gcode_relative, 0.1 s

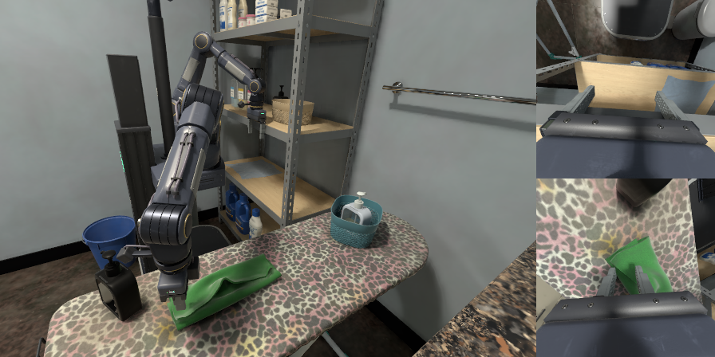R -169 -685 717, 7 17 -98, 38 91 18, 34. L 374 -48 892, 0 0 -100, 0 100 0, 110. Camera -237 -1126 1197, 50 77 -41, 85 -53 4

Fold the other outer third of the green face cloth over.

T1 G91 G1 X3.5 Y1.7 Z3.8 A-1.7 B0.9 C0.5 S38.4
